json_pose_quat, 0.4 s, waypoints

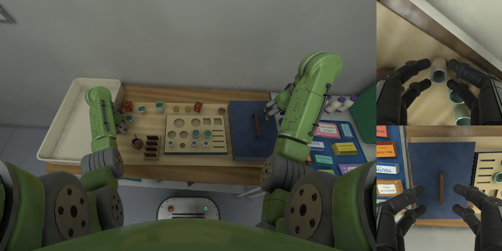R 448 -350 279, 0 0 -100, 0 100 0, 43, tips 18 -30 147, 18 30 147, -18 30 147, -18 -30 147. L 513 356 64, -1 -1 -100, 87 50 -1, 26, tips 19 21 147, 18 -21 147, -18 -21 147, -18 21 146. Base. Head 0 62. Camera 98 1 865, 47 0 -88, 0 -100 0
{"right": {"position": [0.448, -0.350, 0.279], "rotation": [0.001, 0.000, -1.000, 0.000], "gripper": 0.043, "thumb": [0.018, -0.030, 0.147], "index": [0.018, 0.030, 0.147], "middle": [-0.018, 0.030, 0.147], "ring": [-0.018, -0.030, 0.147]}, "left": {"position": [0.513, 0.356, 0.064], "rotation": [0.001, -0.501, -0.865, 0.004], "gripper": 0.026, "thumb": [0.019, 0.021, 0.147], "index": [0.018, -0.021, 0.147], "middle": [-0.018, -0.021, 0.147], "ring": [-0.018, 0.021, 0.146]}, "base": [0.000, 0.000, 0.000], "head": [0.002, 1.083]}

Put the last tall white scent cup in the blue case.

{"right": {"gripper": 0.044, "index": [0.018, 0.030, 0.146], "middle": [-0.018, 0.030, 0.146]}, "left": {"position": [0.512, 0.356, 0.060], "rotation": [0.000, -0.501, -0.866, 0.002], "thumb": [0.019, 0.021, 0.146], "index": [0.018, -0.022, 0.146], "middle": [-0.018, -0.020, 0.146]}}
